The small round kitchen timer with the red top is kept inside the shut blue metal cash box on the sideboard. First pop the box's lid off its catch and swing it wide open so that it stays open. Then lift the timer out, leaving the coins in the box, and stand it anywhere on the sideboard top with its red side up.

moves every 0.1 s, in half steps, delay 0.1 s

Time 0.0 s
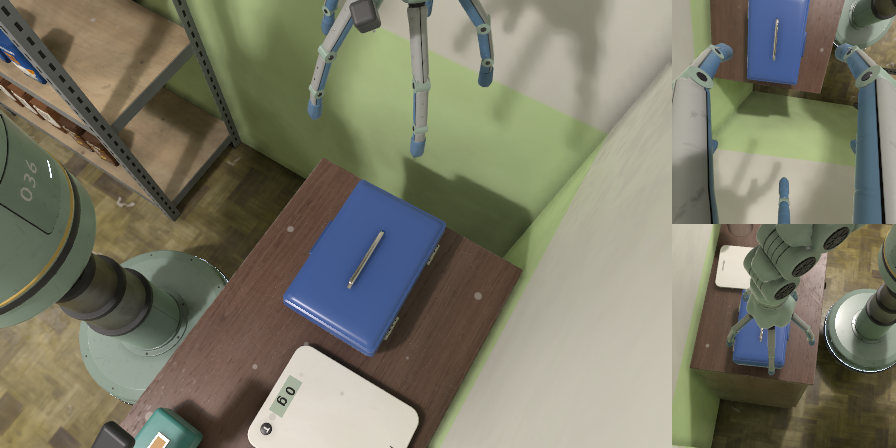C567 R510610344500600500481500598182t500400692i595469692m559581692r441581692l405469692e461515338

hold
Rt500511505i495502503m497495503r503495503l505502503
Rt500553514i474508510m484478510r516478510l526508510
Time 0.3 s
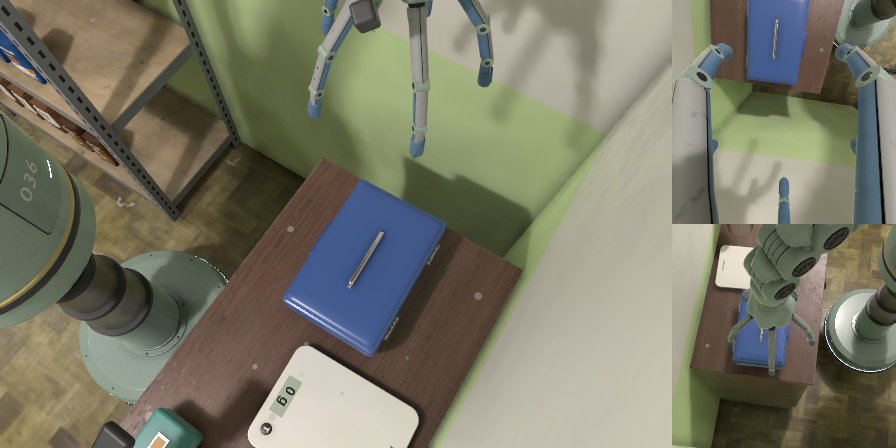C567 R510610344500600500481500598182t500400692i595469692m559581692r441581692l405469692e461515338

Rt500598508i444518514m465452514r535452514l556518514
Rt500624482i434522510m457441509r543441509l566522510
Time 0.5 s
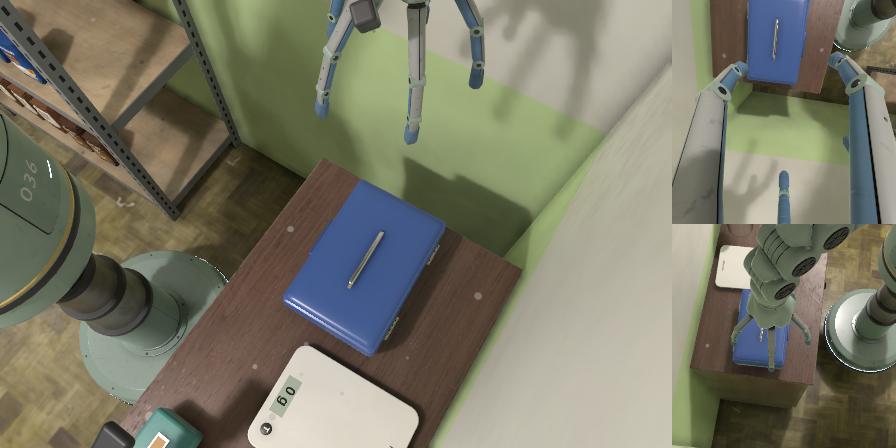C567 R510610344500600500481500598137t500439704i578475699m548566699r452566699l422475699e461515338

Rt500607459i442519501m464451502r536451502l558519501
Rt500560466i468510498m481474498r519474498l532510498
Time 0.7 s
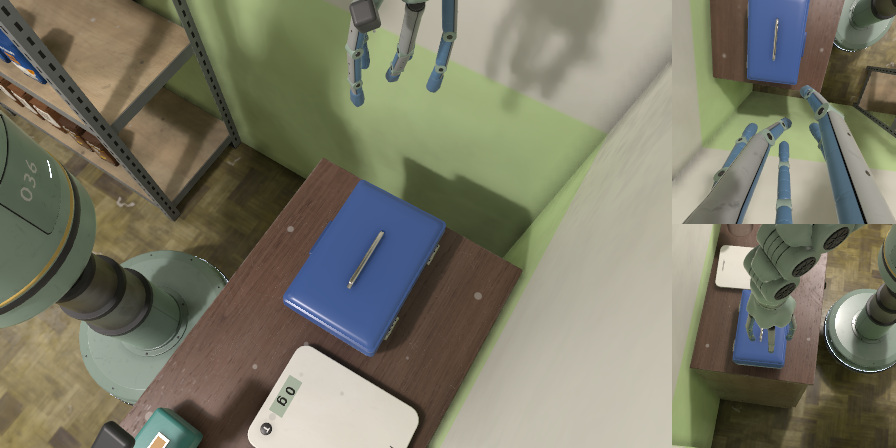C567 R510610344500600500481500598048t500528691i532490707m519525706r481525706l468490707e461515338

Rt500513491i489504499m493491499r507491499l511504499
Rt500496504i498501499m498497498r502497498l502501499
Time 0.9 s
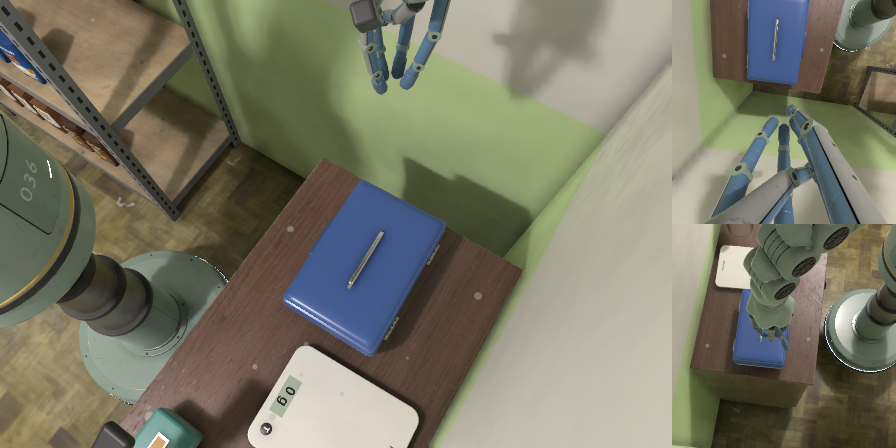C567 R510610344500600500481500598046t500564668i512496705m507510705r493510705l488496705e461515338

Rt500483512i494502488m497496487r503496487l506502488
Rt500462517i496501461m496495463r504495463l504501461
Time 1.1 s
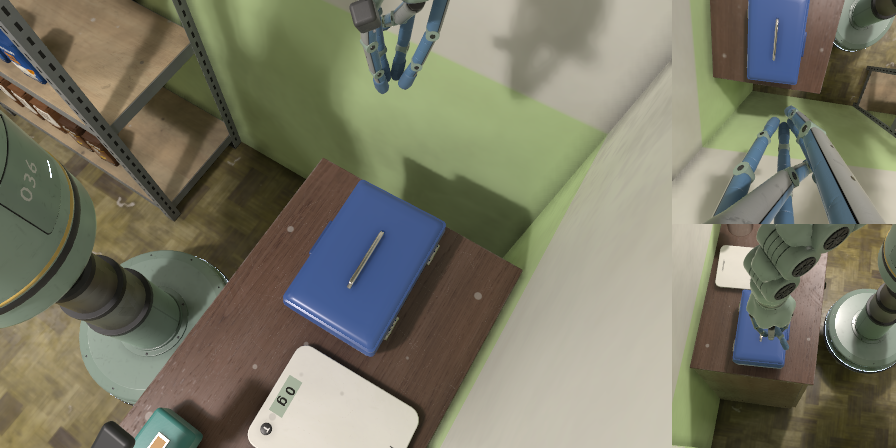C567 R510610344500600500481500598036t500555675i508497701m505507701r495507701l492497701e461515338

Rt500449517i500500439m502502440r498502440l500500439
Rt500462510i508497446m505506446r495506446l492497446
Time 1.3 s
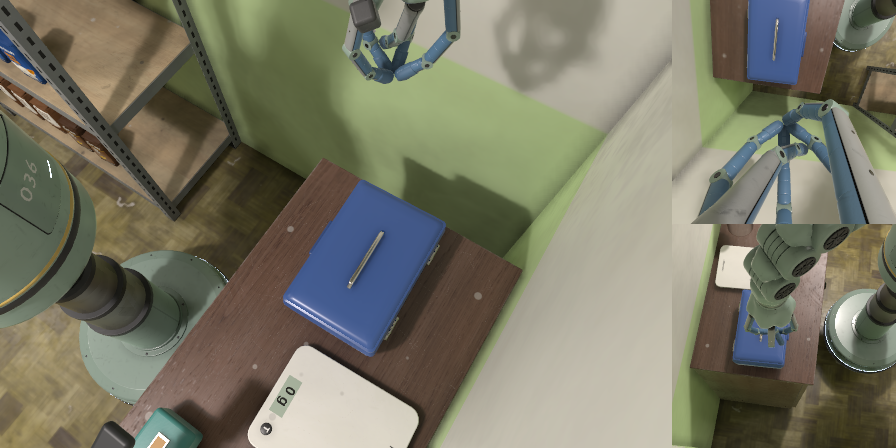C567 R510610344500600500481500598019t500533686i506498678m504506679r496506679l494498678e461515338

Rt500471511
Rt500471516m499499483r501499483
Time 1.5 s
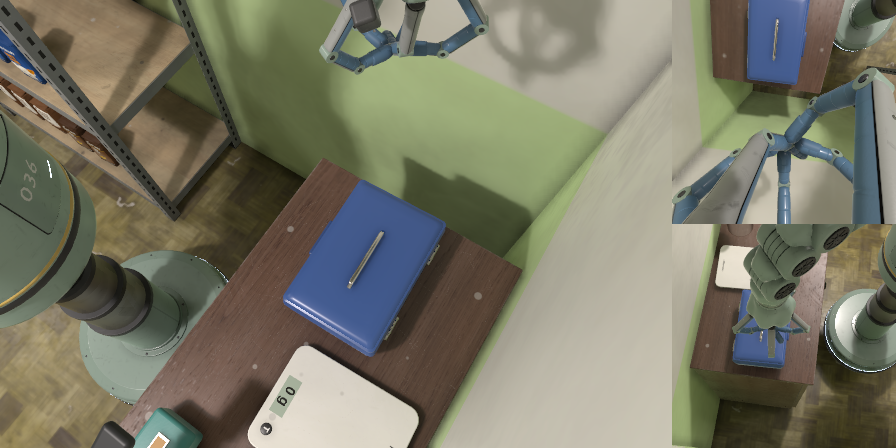C567 R510610344500600500481500598014t500510690i513496637m508512638r492512638l487496637e461515338

Rt500490502i502499496m501501495r499501495l498499496
Rt500495498
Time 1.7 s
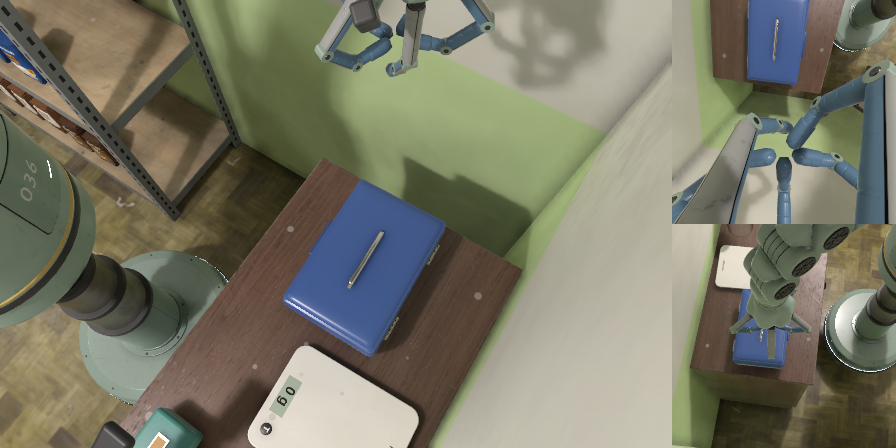C567 R510610344500600500481500598013t500507690i515495634m509513636r491513636l485495634e461515338

R496508499500506500500t500493501m500500497r500500497
R487522498502516499500
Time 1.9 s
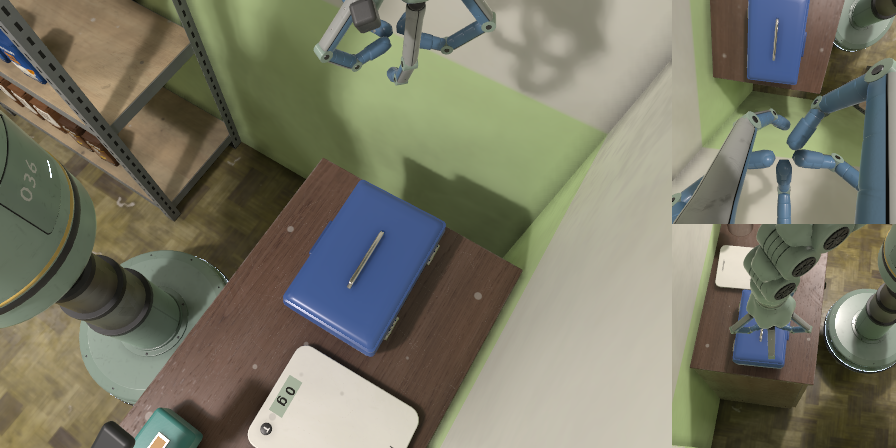C567 R510610344500600500482500598010t500502690i515495633m509513633r491513633l485495633e461515338

R477538495504526499500
R466554495506538498500
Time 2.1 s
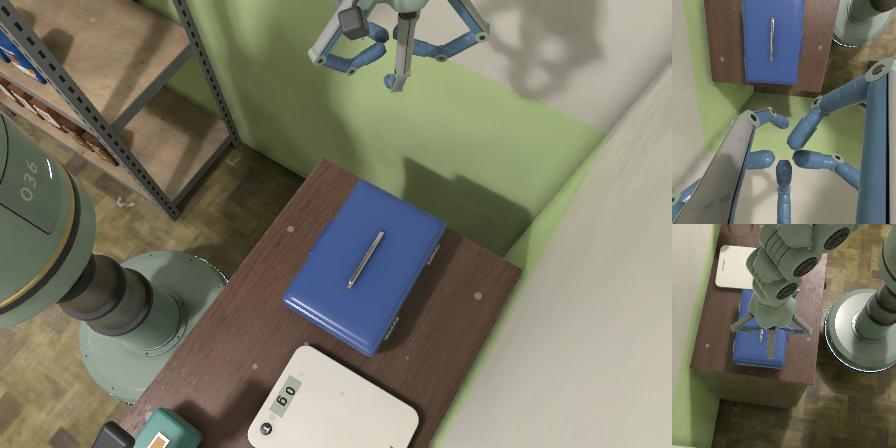C567 R508614344501600501491499600009t500500691i515495633m509513633r491513633l485495633e460515337

R459568493508546497500
R455574493508552497500
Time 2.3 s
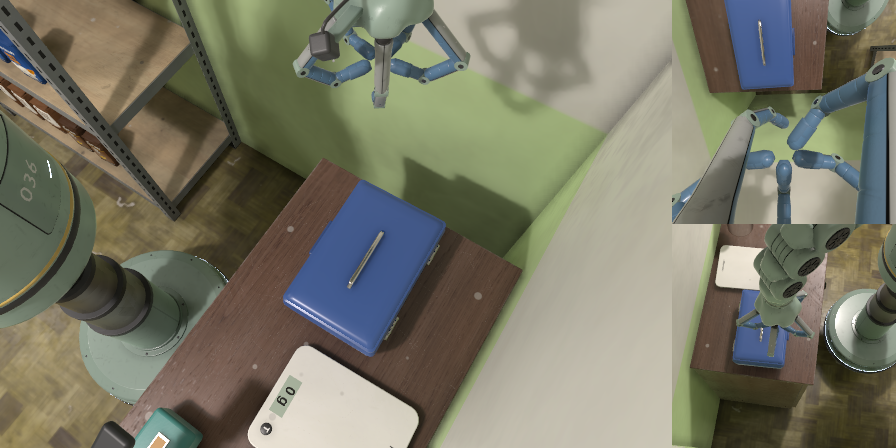C567 R504621343502600504508496600008t500500691i515495633m509513633r491513633l485495633e458515335

R454578491508556497500
R454582491508558497500
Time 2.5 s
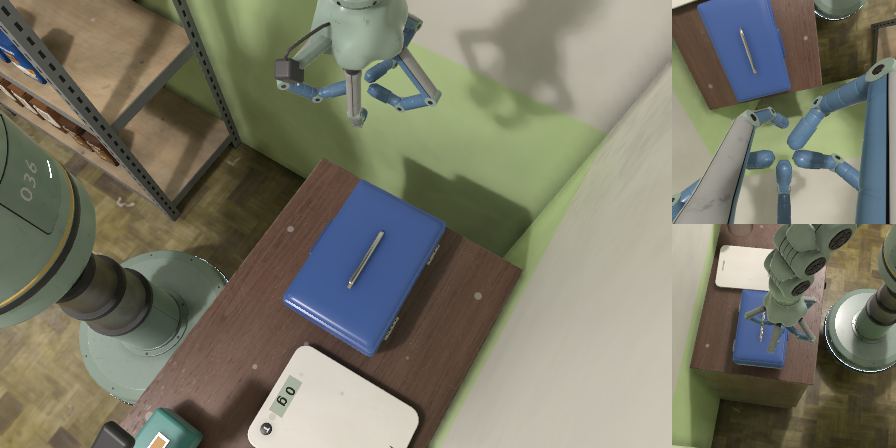C567 R500627343504600505523494597008t500500691i515495633m509513633r491513633l485495633e457516334

R455582493509558497500
R455580493509558497500
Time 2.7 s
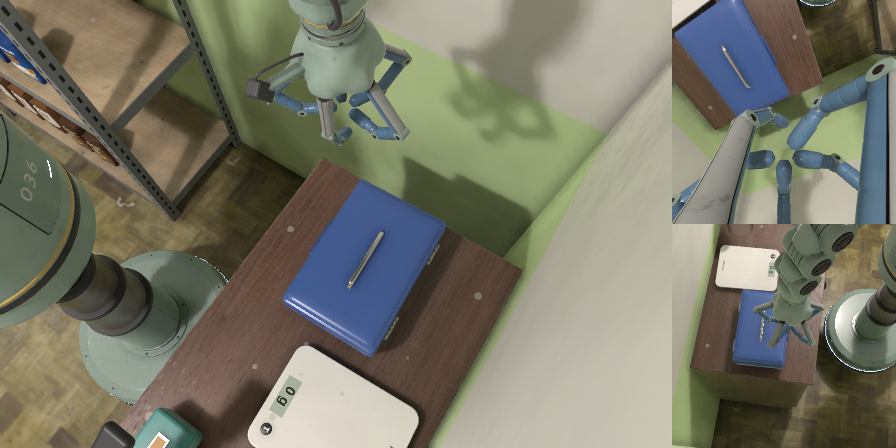C567 R495639342507600507548490587008t500500691i515495633m509513633r491513633l485495633e456520330

R454580491508558497500
R454582491508556497500
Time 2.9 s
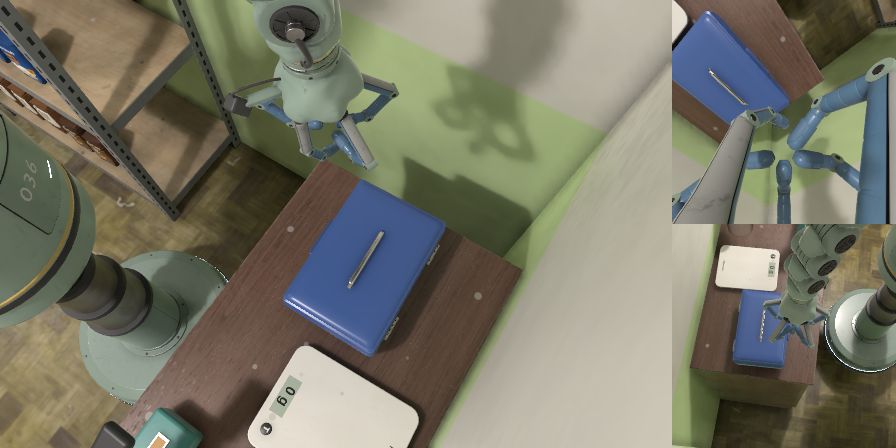C567 R491645341509599509562488578008t500500691i515495633m509513633r491513633l485495633e455522330

R456582490509556495500
R454584491509556497500
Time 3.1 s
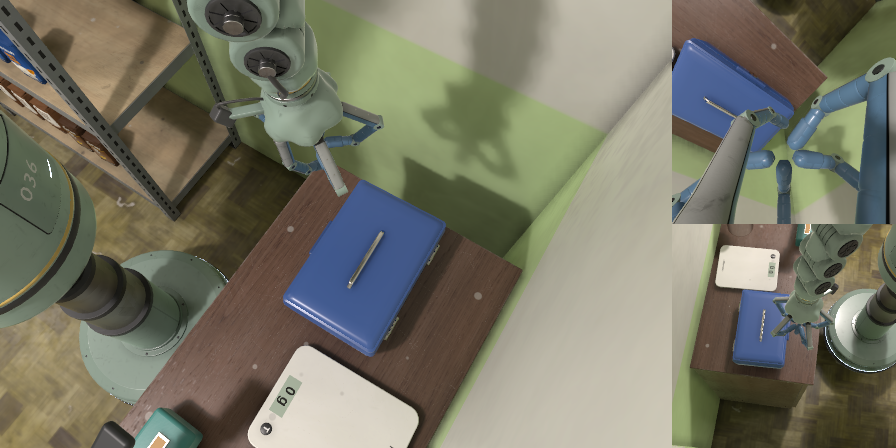C567 R486656340513599509579484559008t500500691i515495633m509513633r491513633l485495633e455530328

R459584491508556497500
R465580491507556495500
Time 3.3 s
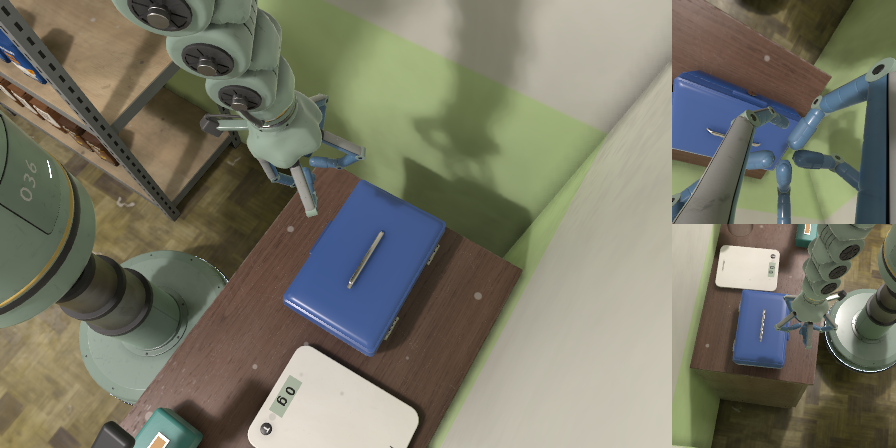C567 R482663339514598510587483545008t500500691i515495633m509513633r491513633l485495633e455534328

R469572490505550496500
R473564490506542498500
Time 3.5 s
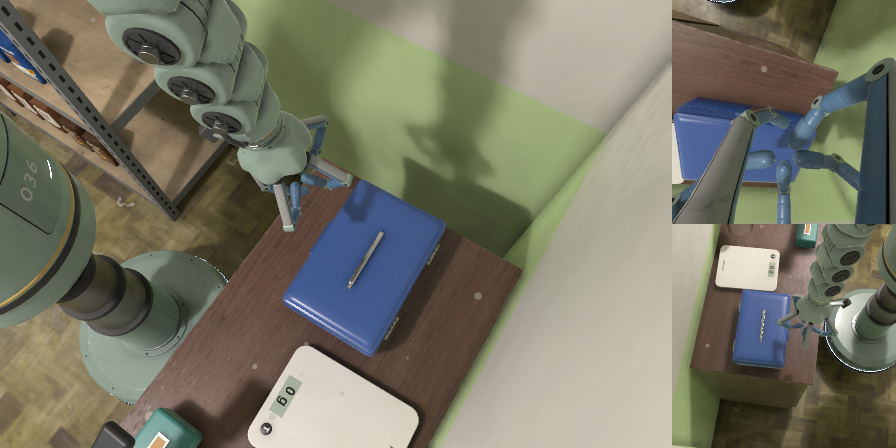C567 R478673338518598508596481522008t500500691i515495633m509513633r491513633l485495633e456544326

R485550493506532498500
R490536495503522497500
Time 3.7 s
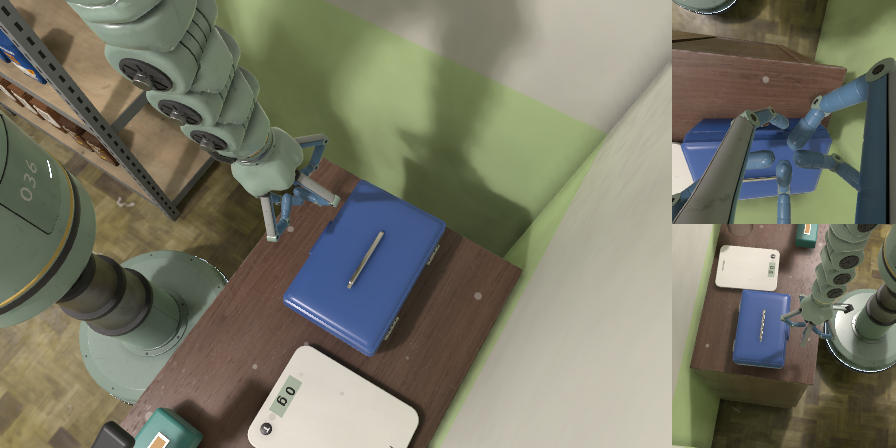C567 R477678337519598508597480512008t500500691i515495633m509513633r491513633l485495633e456548325

R492522496501514497500
hold
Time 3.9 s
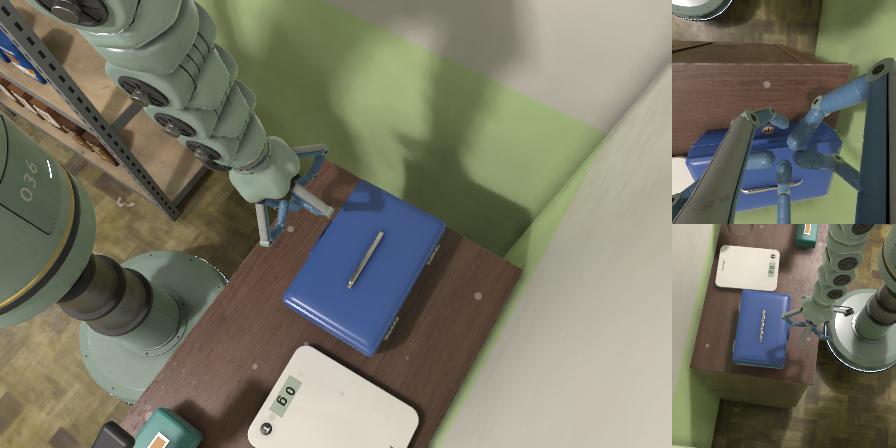C567 R476681336521598508598479505008t500500691i515495633m509513633r491513633l485495633e456552324

hold
hold
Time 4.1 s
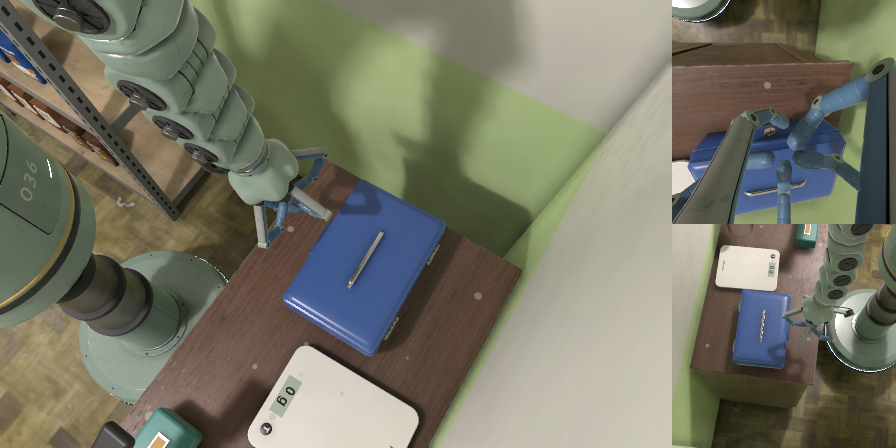C567 R475682336521597507598479503008t500500691i515495633m509513633r491513633l485495633e456553323

hold
R513514495
R526526491500502500500
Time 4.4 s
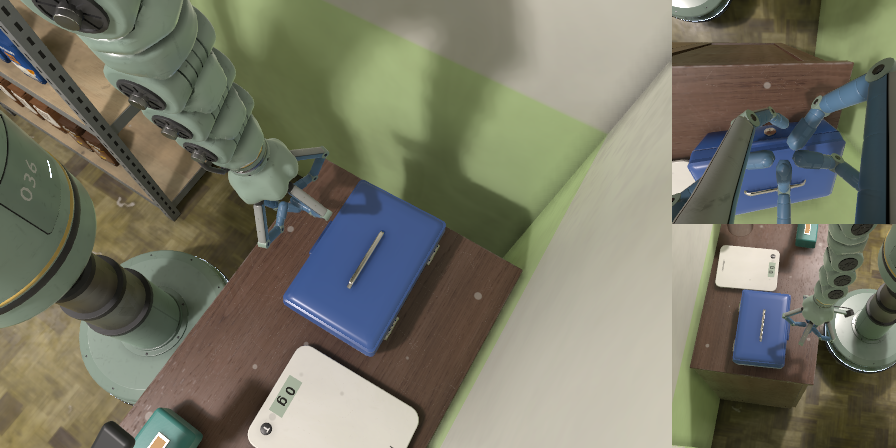C567 R476682336521597507598479503008t500500691i515495633m509513633r491513633l485495633e456553323

R535532485
R532530482
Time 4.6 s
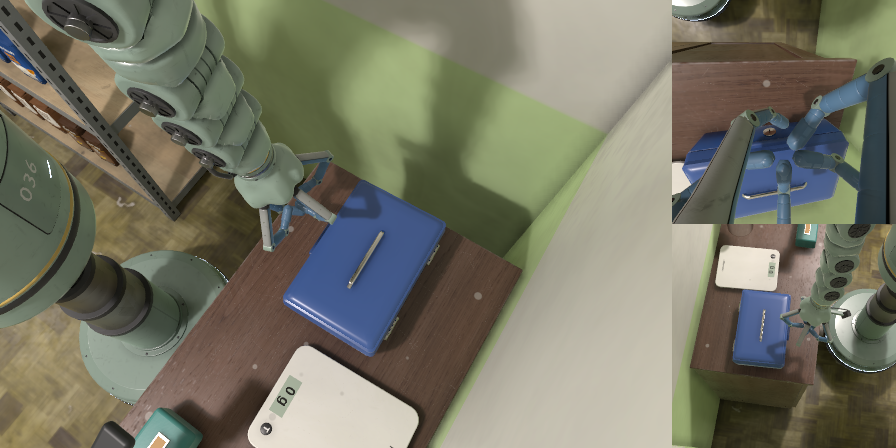C567 R478685335521598507598479503008t500500691i515495633m509513633r491513633l485495633e458556323

R525526481
R524518483
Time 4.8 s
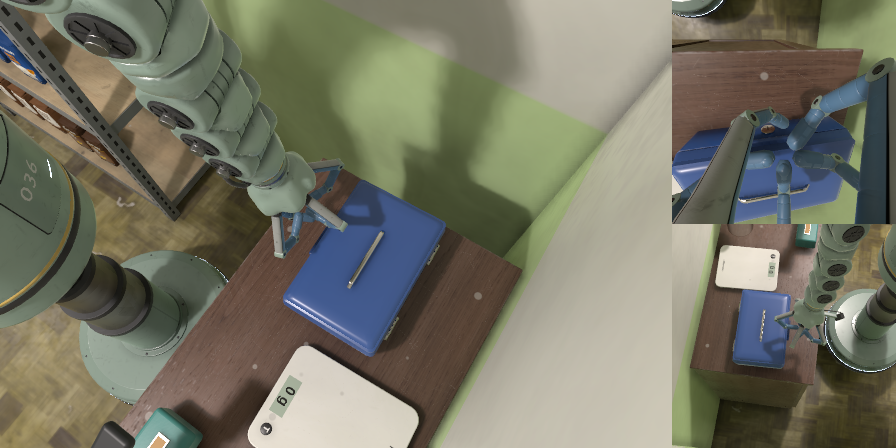C567 R482689333521598507598479502008t500500691i515495633m509513633r491513633l485495633e460561321

R516510490
R511502494
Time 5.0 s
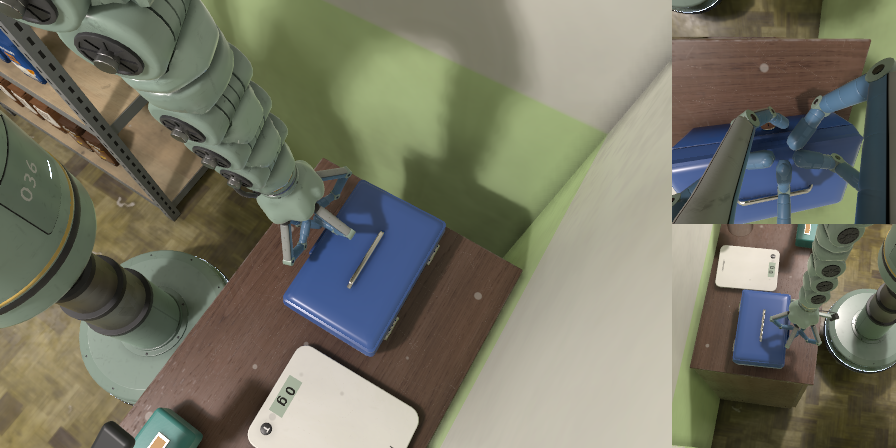C567 R485690332521598507598479502008t500500691i515495633m509513633r491513633l485495633e460562321

R507496495
R503490497
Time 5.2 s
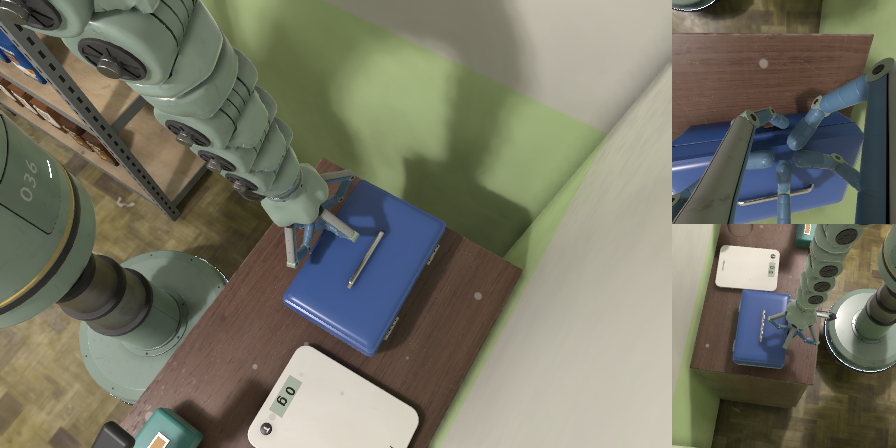C567 R485690331521598507598479502008t500500691i515495633m509513633r491513633l485495633e460562321

R502484499
R502480499
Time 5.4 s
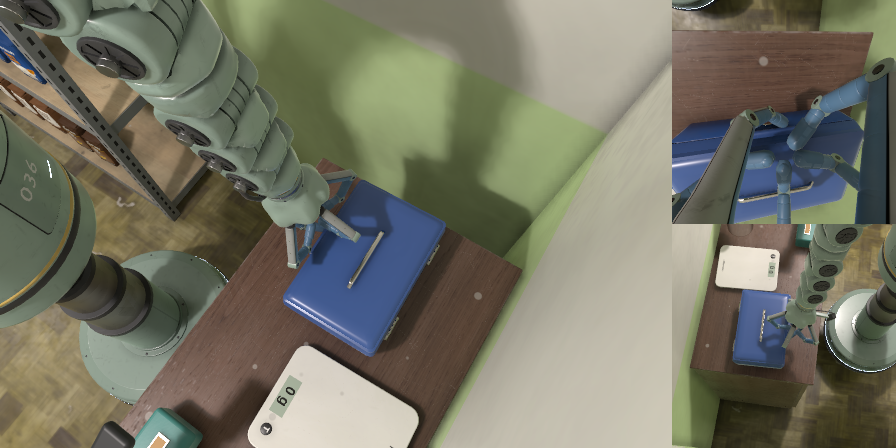C567 R486689331521597507598479502009t500499692i515495633m509513633r491513633l485495633e460560321

R504474499t500502500
R504468499
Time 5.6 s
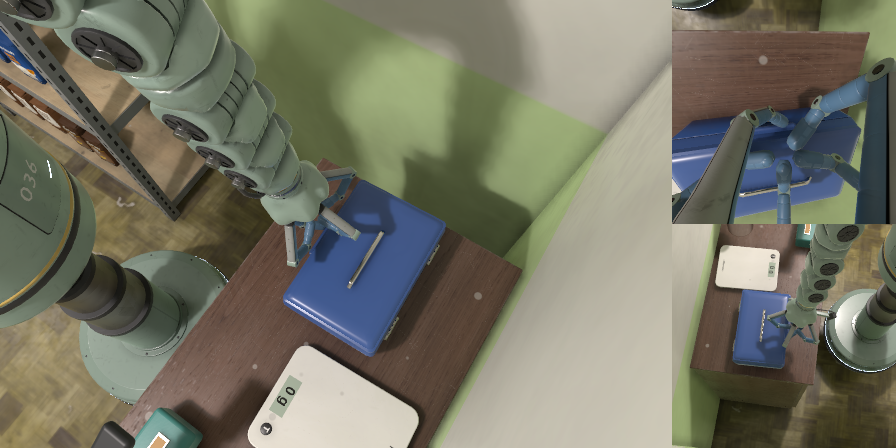C567 R486687331521597507598479502009t500499692i515495633m509513633r491513633l485495633e460559321

R506460498498504501500
R507452495498508501500
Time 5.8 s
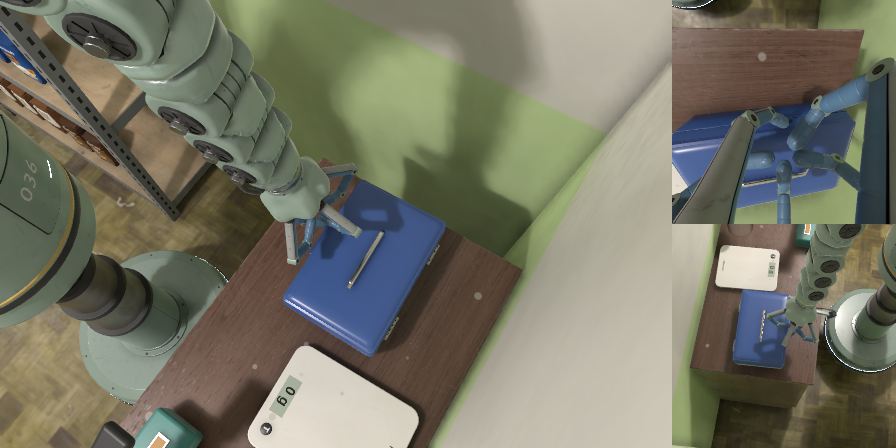C567 R486684331522597507598478502009t500500692i515495633m509513633r491513633l485495633e460556321

R514442491498510501500
R521432486498510501500t500499500
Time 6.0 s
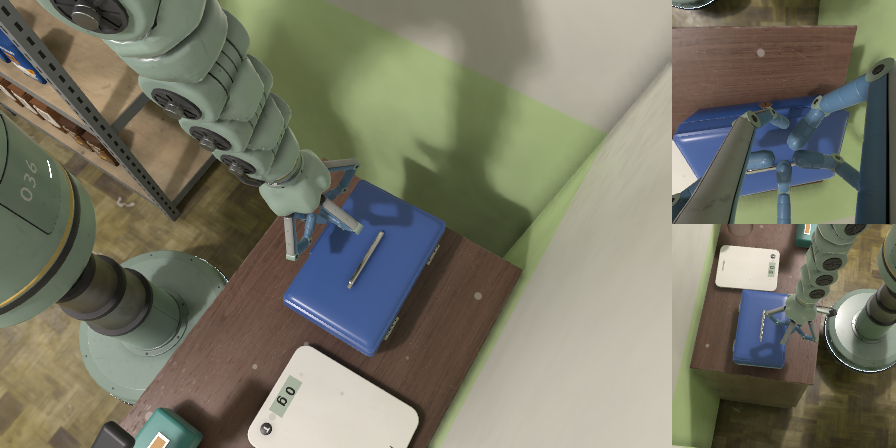C567 R487679330522597506598478500009t500501692i515495633m509513633r491513633l485495633e459551322

R530426483497510499500
R539424478497510499500
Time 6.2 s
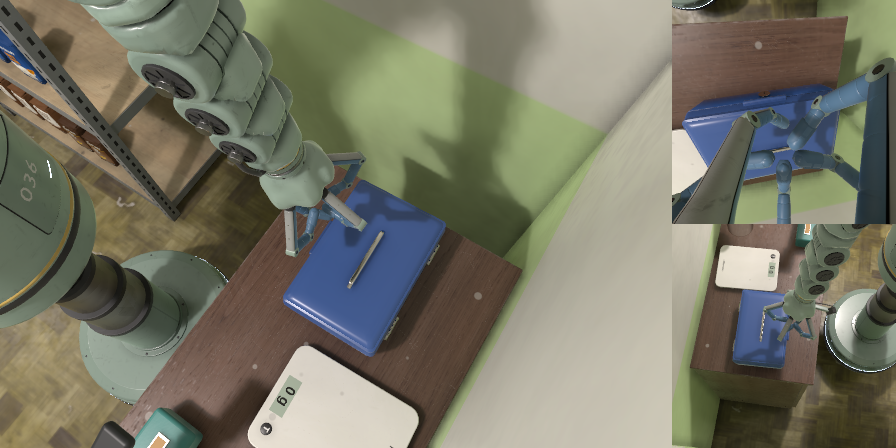C567 R489672329522597504597478496009t500500692i515495633m509513633r491513633l485495633e458544324

R547426471497510499500
R554432466498510501500
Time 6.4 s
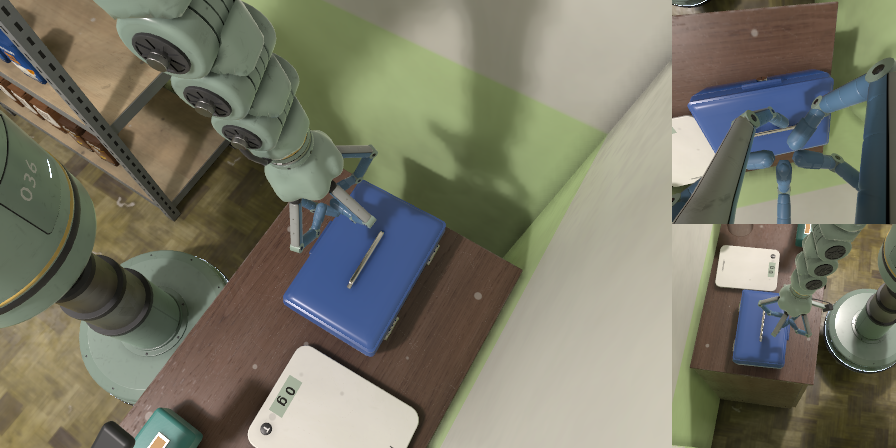C567 R493663326524597502597477493009t500500692i515495633m509513633r491513633l485495633e457537325

R557440463498510501500
R564448460497510499500
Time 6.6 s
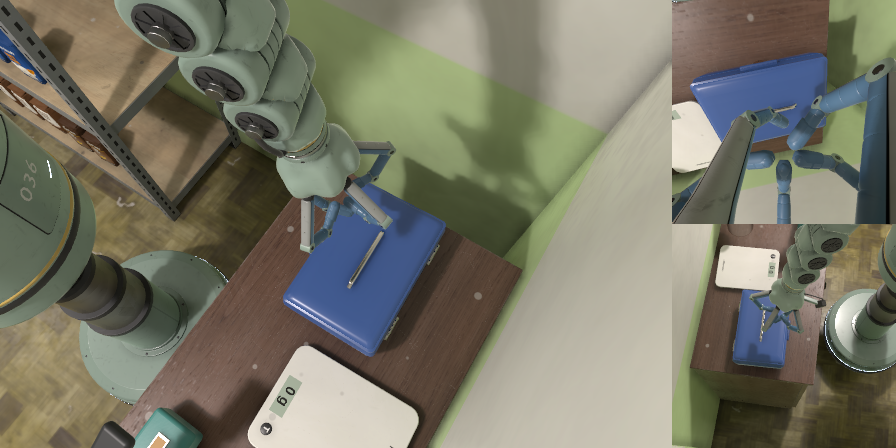C567 R500654322524597500597477488009t500500692i515495633m509513633r491513633l485495633e457531325

R563460461497510499500
R563470463497510499500
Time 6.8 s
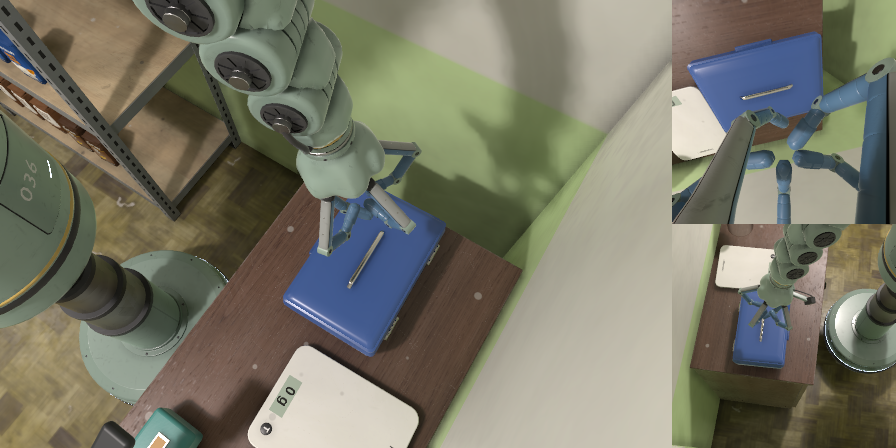C567 R507649317524597498596476485009t500500692i515495633m509513633r491513633l485495633e459530323

R556480466499508498500
R546490469499506498500
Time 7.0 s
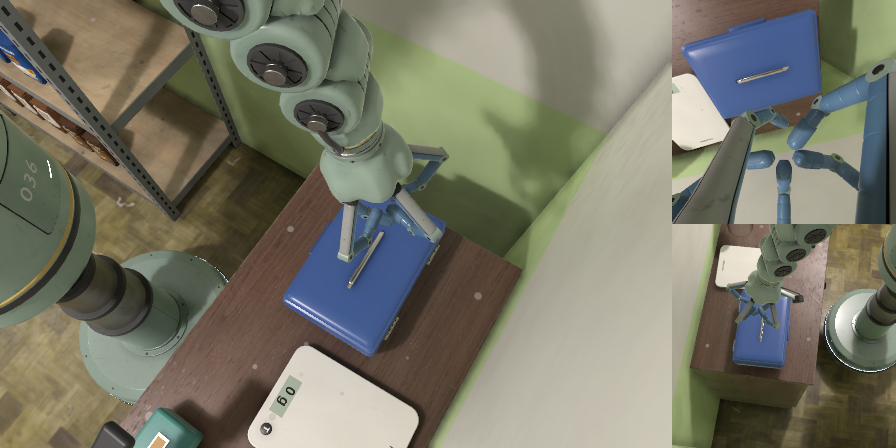C567 R512647315524597497596476482009t500500692i515495633m509513633r491513633l485495633e460530322

R541494473499506496500
R539494478499506496500
